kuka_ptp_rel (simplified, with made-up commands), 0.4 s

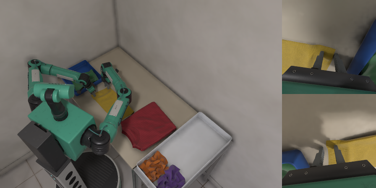R joints 80 -13 -94 48 -88 87 78, 616 170 17, -16 0 -99, -31 -95 5, 30. L joints 79 56 -97 124 -111 72 53, 488 216 20, 15 -10 -98, 31 95 -5, 32. Torso joints 603. Base. Camera -299 -758 1543, 52 33 -79, 54 -84 0

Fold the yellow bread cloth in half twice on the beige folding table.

R: PTP_REL {A1 -0.22, A2 -0.14, A3 -0.12, A4 -0.34, A5 -0.09, A6 -0.18, A7 -0.19}
R: GRIP(30.1)
L: PTP_REL {A1 -0.21, A2 -0.16, A3 -0.07, A4 -0.20, A5 -0.22, A6 -0.15, A7 0.02}
